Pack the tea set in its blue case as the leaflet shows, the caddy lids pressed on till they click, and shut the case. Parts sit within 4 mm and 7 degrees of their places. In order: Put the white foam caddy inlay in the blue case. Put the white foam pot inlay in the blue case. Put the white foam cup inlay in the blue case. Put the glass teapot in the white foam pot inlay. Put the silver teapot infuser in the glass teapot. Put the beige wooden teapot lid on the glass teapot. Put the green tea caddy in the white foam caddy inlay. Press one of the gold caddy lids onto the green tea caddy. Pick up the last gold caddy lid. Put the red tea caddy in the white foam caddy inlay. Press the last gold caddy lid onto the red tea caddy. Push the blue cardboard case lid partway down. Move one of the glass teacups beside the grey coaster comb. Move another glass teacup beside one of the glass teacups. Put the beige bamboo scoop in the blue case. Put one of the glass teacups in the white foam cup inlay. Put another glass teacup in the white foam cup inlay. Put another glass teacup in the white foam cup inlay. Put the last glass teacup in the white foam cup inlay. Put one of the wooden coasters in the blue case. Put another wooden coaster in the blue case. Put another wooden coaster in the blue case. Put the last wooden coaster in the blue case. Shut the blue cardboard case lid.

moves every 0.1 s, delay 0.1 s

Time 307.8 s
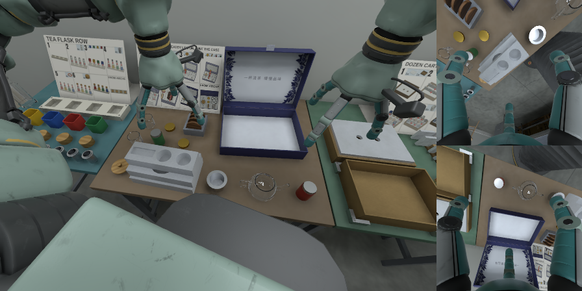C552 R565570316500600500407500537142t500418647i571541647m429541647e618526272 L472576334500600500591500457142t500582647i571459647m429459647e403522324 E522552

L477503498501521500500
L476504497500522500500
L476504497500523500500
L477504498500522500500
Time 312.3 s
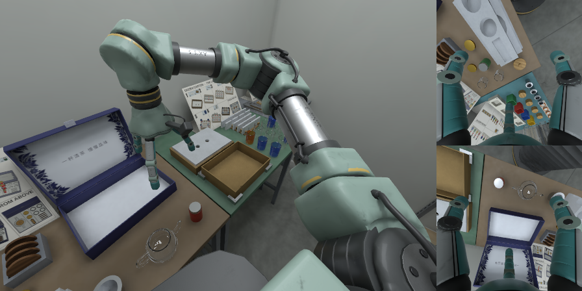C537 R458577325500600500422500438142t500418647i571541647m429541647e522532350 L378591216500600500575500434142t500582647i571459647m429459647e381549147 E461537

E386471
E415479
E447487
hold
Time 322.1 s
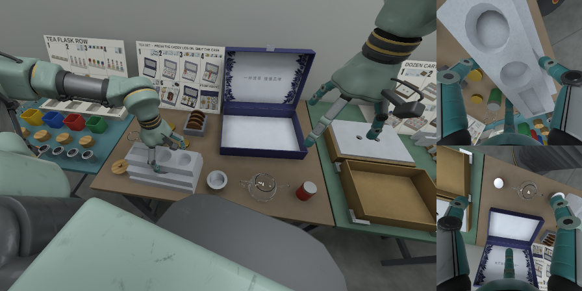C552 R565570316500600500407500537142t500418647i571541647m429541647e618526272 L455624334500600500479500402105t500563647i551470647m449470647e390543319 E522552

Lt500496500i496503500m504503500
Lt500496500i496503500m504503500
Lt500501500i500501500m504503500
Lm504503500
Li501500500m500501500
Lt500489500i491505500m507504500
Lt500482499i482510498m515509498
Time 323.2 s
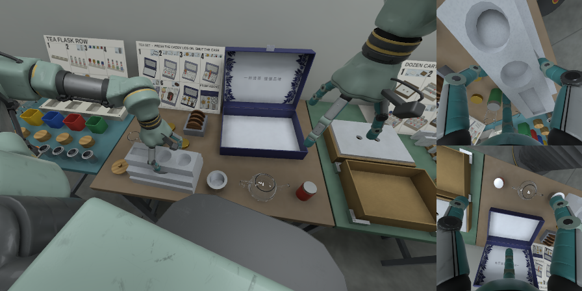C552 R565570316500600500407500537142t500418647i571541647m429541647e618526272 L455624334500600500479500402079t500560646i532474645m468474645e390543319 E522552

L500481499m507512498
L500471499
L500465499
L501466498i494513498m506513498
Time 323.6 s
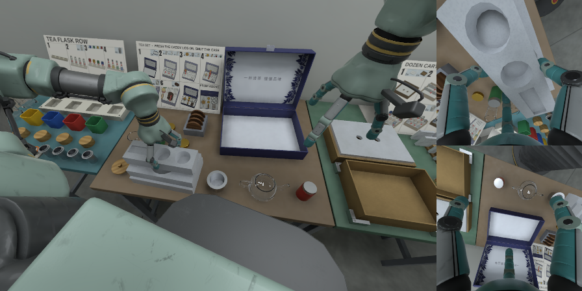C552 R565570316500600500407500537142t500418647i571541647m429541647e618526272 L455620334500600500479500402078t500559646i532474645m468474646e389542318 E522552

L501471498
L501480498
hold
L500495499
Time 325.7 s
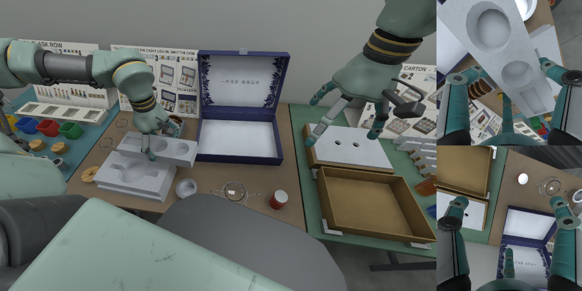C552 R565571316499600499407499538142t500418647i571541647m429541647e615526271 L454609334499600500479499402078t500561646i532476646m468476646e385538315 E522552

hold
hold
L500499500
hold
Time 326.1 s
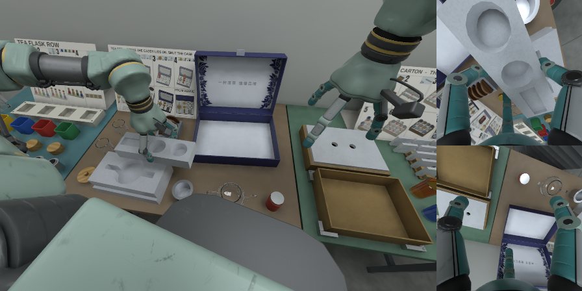C552 R565569316500600500407500537142t500418647i571541647m429541647e619525273 L455609334501600500480500402078t500561646i532476646m468476646e388538316 E522552

Li497515498m503516497
hold
hold
hold
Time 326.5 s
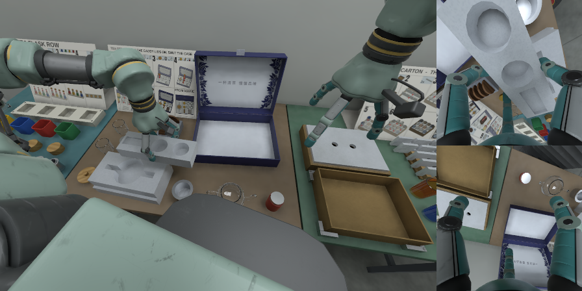C552 R565570316500600500407500538142t500418647i571541647m429541647e618526272 L455609335500600500479500402078t500561646i532476646m468476646e388538316 E522552

hold
hold
hold
Li498515498m502515498
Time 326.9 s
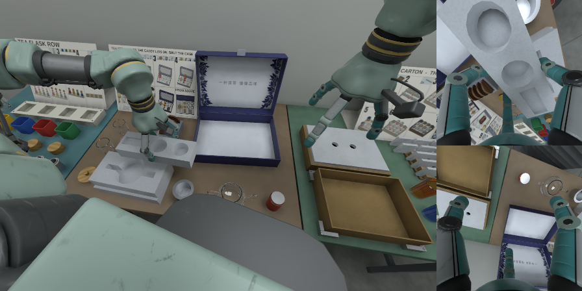C552 R565570316500600500407500537142t500418647i571541647m429541647e619526272 L455609335500600500479500402078t500561646i532476646m468476646e389538316 E522552

L502498499500499500500
L506499501500495500500
L511500504500491500500
L519500508500486500500
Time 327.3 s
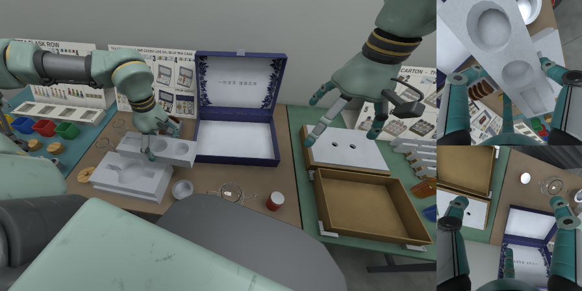C552 R565570316500600500407500537142t500418647i571541647m429541647e618526272 L456609335500600500481500402078t500561646i532476646m468476646e389538317 E522552

L525501510500482500500
L528501511500480500500m501516498
L529501512500479500500
L529501512501478500500
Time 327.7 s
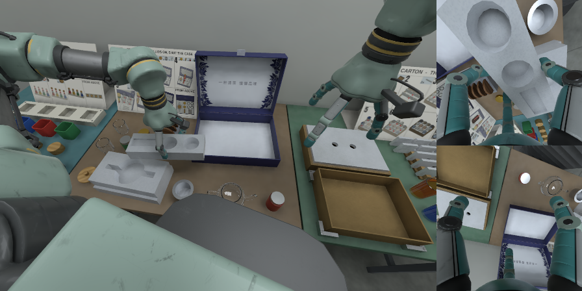C552 R565570316500600500407500537142t500418647i571541647m429541647e618526272 L463610338500600500500500400078t500561646i532477646m468477646e396537323 E522552

L529501512501478500500
L528501512501478500500
L528501512500479500500i499515498
L528501512500479500500
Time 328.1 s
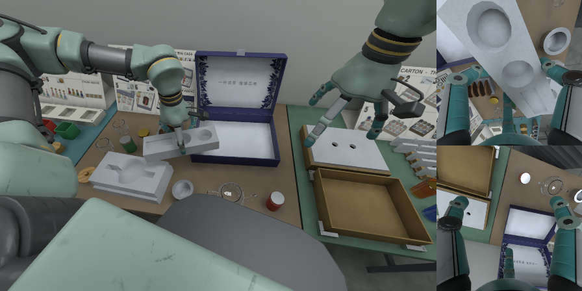C552 R565570316500600500407500537142t500418647i571541647m429541647e618526272 L472611343500600500525500403078t500562646i532477646m468477646e405536330 E522552

L528501512500479500500
L528501512501479500500
L528501512501479499500
L528501512501479499500
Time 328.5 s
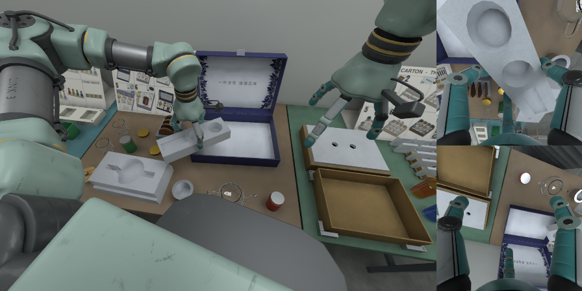C552 R565570316500600500407500537142t500418647i571541647m429541647e618526272 L482612347499600500548500412078t500562646i532477646m468477646e414537335 E522552

L527501512500478500500
L527501512500478500500
L527501512500478500500
L528501512501479500500
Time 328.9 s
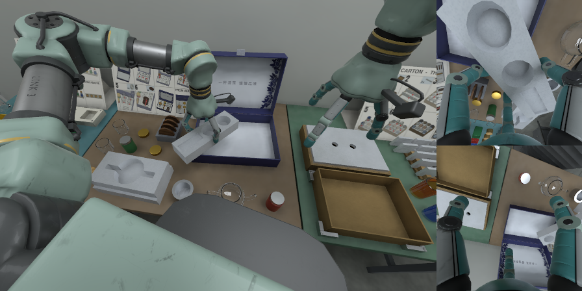C552 R565570316500600500407500537142t500418647i571541647m429541647e618526272 L491613352499600500569500427078t500562646i532477646m468477646e423539339 E522552

L528501512501479500500
L527501512501479500500
L527501512500479500500
L527501512500479500500
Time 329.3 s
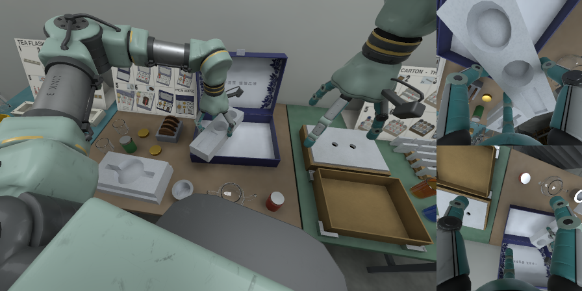C552 R565570316500600500407500537142t500418647i571541647m429541647e618526272 L500614356499600500585501447078t500562646i532477646m468477646e433540342 E522552

L528501512501479500500
L528501512501478500500
L527502512501479500500
L526508514500480500500
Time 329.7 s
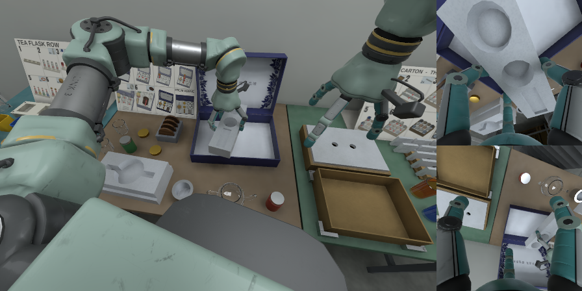C552 R565570316500600500407500537142t500418647i571541647m429541647e618526272 L509614361499600500595501469078t500562646i532477646m468477646e443542344 E522552

L524515515500483500500
L519522515501488499500
L512525514
L506523511
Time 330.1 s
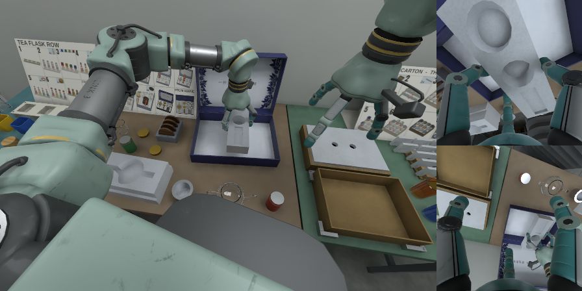C552 R565570316500600500407500537142t500418647i571541647m429541647e618526272 L518619366499600499599501490078t500562646i532477646m468477646e452546345 E522552

L503518507
L501510504500500500500
hold
hold
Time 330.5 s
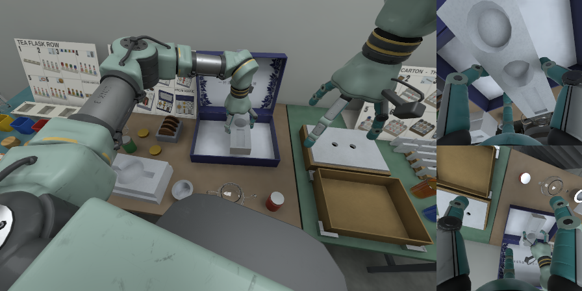C552 R565570316500600500407500537142t500418647i571541647m429541647e618526272 L519626369499600500600501492078t500562646i532477646m468477646e455551345 E522552

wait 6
L499499499
L498501499
L498503500
L498505500
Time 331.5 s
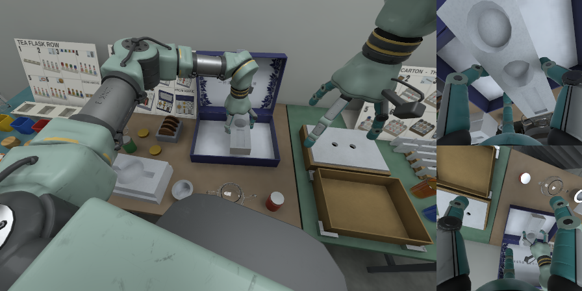C552 R565570316500600500407500537142t500418647i571541647m429541647e618526272 L519626370499600500600501492078t500562646i532477646m468477646e455551345 E522552

L498506500500499500500
L499506500
L499506499
L499506499
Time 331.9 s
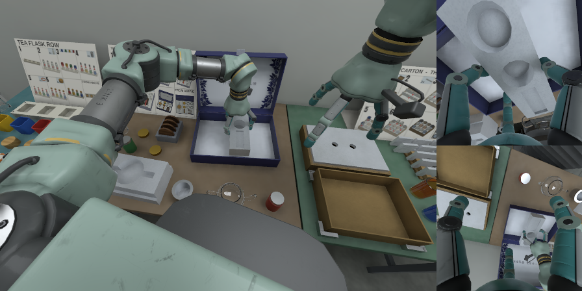C552 R565570316500600500407500537142t500418647i571541647m429541647e618526272 L519629370499600500600501492078t500562646i532477646m468477646e455553345 E522552

L499506499
L500506499
L500506499
L500506499
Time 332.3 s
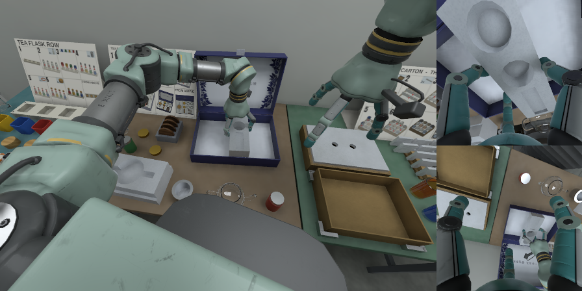C552 R565570316500600500407500537142t500418647i571541647m429541647e618526272 L519631370499600500600501492078t500562646i532477646m468477646e455554345 E522552

L499506499
L499506498
L499506498
L500506498
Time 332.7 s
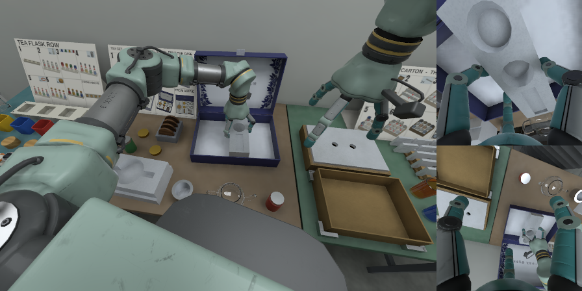C552 R565570316500600500407500537142t500418647i571541647m429541647e618526272 L519634370499600500600501492078t500562646i532477646m468477646e456556345 E522552

L500506499
L500505499
L499505499
L499505499
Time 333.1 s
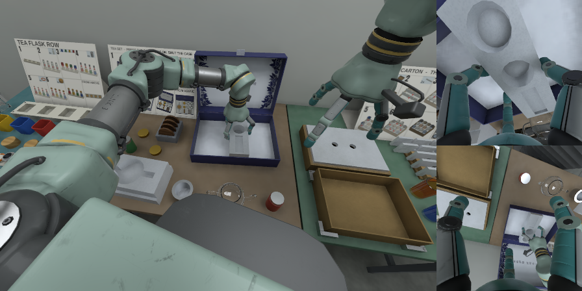C552 R565570316500600500407500537142t500418647i571541647m429541647e618526272 L519636370499600500600501492078t500562646i532477646m468477646e456558344 E522552

L499506499
L499506499
L499506499
L500506499
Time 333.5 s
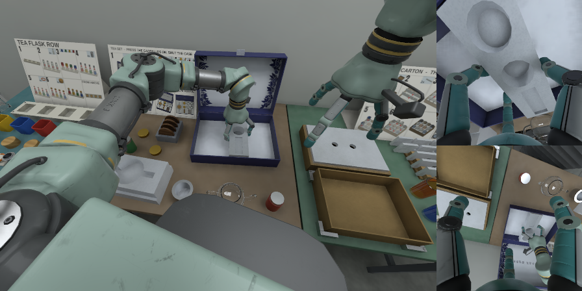C552 R565570316500600500407500537142t500418647i571541647m429541647e618526272 L519639370499600500600501492078t500562646i532477646m468477646e456559344 E522552

L500506499
L500506499
L500506499
L500506498
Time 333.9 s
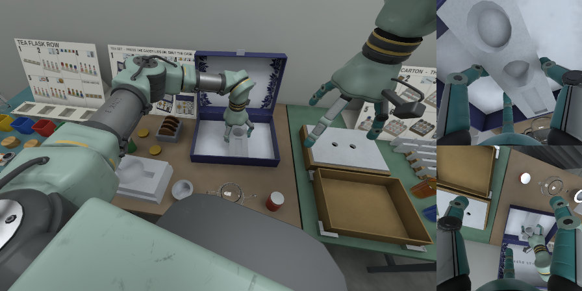C552 R565570316500600500407500537142t500418647i571541647m429541647e618526272 L519641370499600500600501493078t500562646i532477646m468477646e457561344 E522552

L500506498
L499506498
L499505499
L499498499
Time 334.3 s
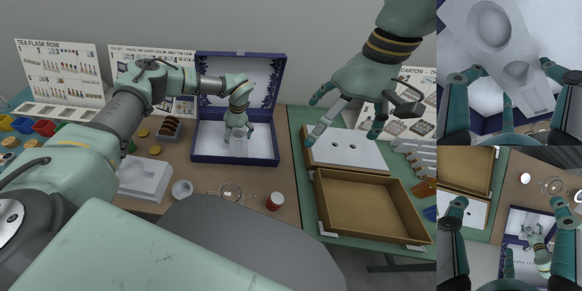C552 R565570316500600500407500537142t500418647i571541647m429541647e618526272 L519643370499600500600501493078t500562646i532477645m468477646e457562344 E522552

hold
hold
hold
hold
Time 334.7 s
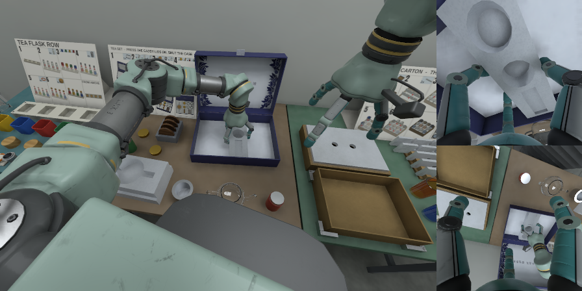C552 R565570316500600500407500537142t500418647i571541647m429541647e618526272 L519643370499600500600501492078t500562646i532477645m468477646e457562344 E522552

hold
Lt500485500i498507499m502507499
Lt500496500i500502500m500502500
Lt500501500i501500500m499500500
Lt500502500i502499500m497499500
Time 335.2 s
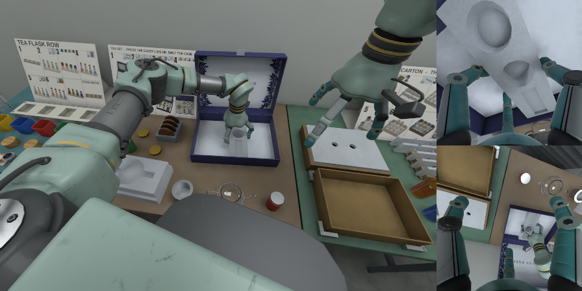C552 R565570316500600500407500537142t500418647i571541647m429541647e618526272 L519643370499600500600501492080t500564645i532476645m468476646e457562344 E522552

Lt500503500i504499500m496499500
Lt500504500i507497500m493497500
Lt500510500i522491501m480491501
Lt500515500i526488501m474488501
Lt500508501i521491500m479491500
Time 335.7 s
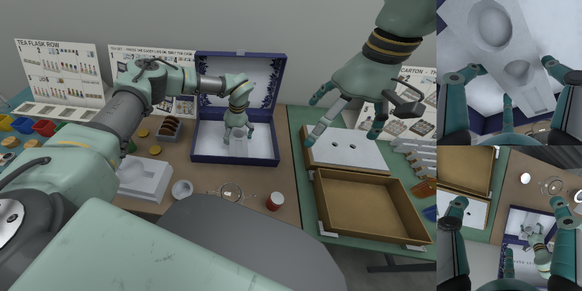C552 R565570316500600500407500537142t500418647i571541647m429541647e618526272 L519643370499600500600501493097t500570646i541472646m459472646e457562344 E522552

hold
Lt500496501i504499500
Lt500495500m498500500
Lt500495500
hold
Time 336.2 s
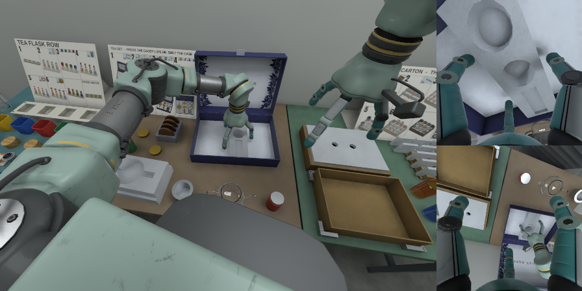C552 R565570316500600500407500537142t500418647i571541647m429541647e618526272 L519643370499600500600501492129t500573647i562463647m437464647e457562344 E522552

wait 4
L499495499
L499483499
L499470499
L500461498
L500460498
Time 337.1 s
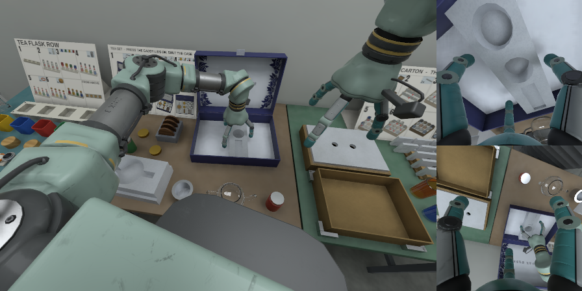C552 R565570316500600500407500537142t500418647i571541647m429541647e618526272 L519639370499600500600501493129t500572647i562463647m437464647e456559344 E522552

L500465498
L499474498
L499484499
hold
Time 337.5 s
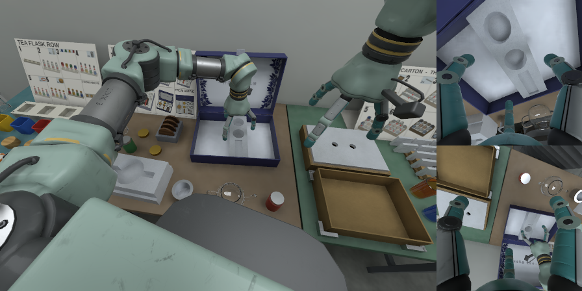C552 R565570316500600500407500537142t500418647i571541647m429541647e618526272 L519627370499600500600501493129t500572647i562463647m437464647e455552345 E522552

hold
hold
L491494494500502500500t500499500i499501500m501501500
L481490489501504500500t500491500i492505500m509505500
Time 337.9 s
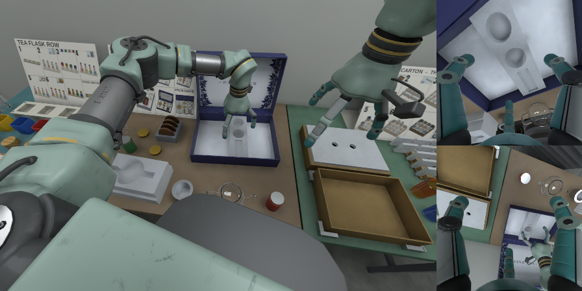C552 R565570316500600500407500537142t500418647i571541647m429541647e618526272 L519626370499600500600501492129t500572647i562463647m437464647e455551345 E522552

L469484483501507500500t500489500i490506500m510506500
L460481479500509500500t500490500i491506500m510506500
L455478477500510500500t500494500i490506500m510506500
L453478475500510500500t500496500i490506500m510506500
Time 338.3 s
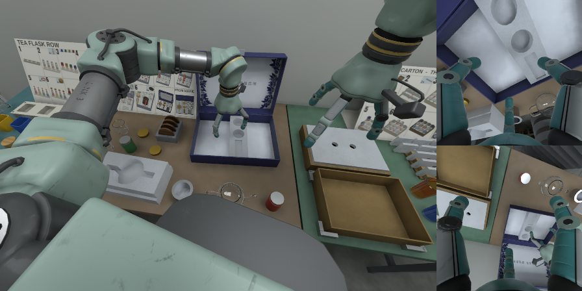C552 R565570316500600500407500537142t500418647i571541647m429541647e618526272 L508621365499600501599501484105t500561647i552470647m448470647e445547344 E522552

L453479475500510500500t500495500i490506500m510506500
L453481475499510500500t500493500i490506500m510506500
L452485474499510500500t500492500i490506500m510506500
L452490474499511500500t500491500i490506500m510506500
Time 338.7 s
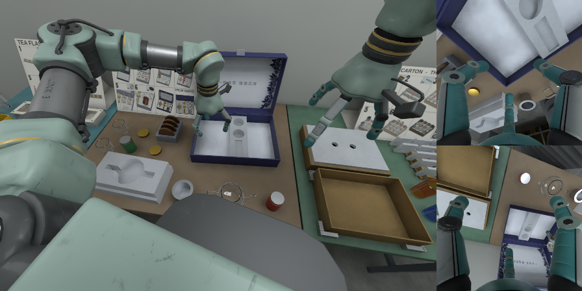C552 R565570316500600500407500537142t500418647i571541647m429541647e618526272 L493614357500600501596500473082t500554647i540477647m460477647e428542341 E522552

L452494473500511500500t500492500i489506500m511506500
L452497472500511500500t500489500i491505500m509505500
L451499472500511501500t500488500i495503500m505502500
L451500472499511501500t500488500i497502500m503502500
